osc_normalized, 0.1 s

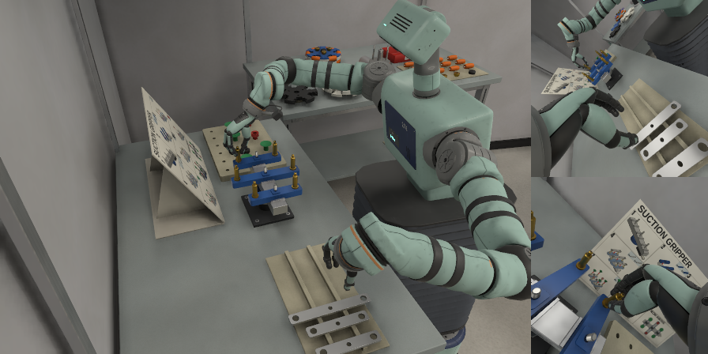R 572 -70 137, 2 5 -100, 99 12 3, 6, tips 11 30 104, 19 49 105, 3 48 104. L 439 421 143, 0 0 -100, -13 99 0, 44, tips 13 -11 105, 17 -67 106, 3 -68 105. Base. Camera 656 911 750, -13 -80 -58, -98 18 -3

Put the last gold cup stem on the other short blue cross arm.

[0.002, -0.003, -0.011, 0.000, 0.000, 0.000, 1.00, 0.000, 0.000, 0.000, 0.000, 0.000, 0.000, 0.000, 0.000, 0.000, 0.000, 0.000, 0.000, 0.000, 0.000, 0.000, -0.09, 0.000, 0.000, 0.000, 0.000, 0.000, 0.000, 0.000, 0.000, 0.000, 0.000, 0.000, 0.000]
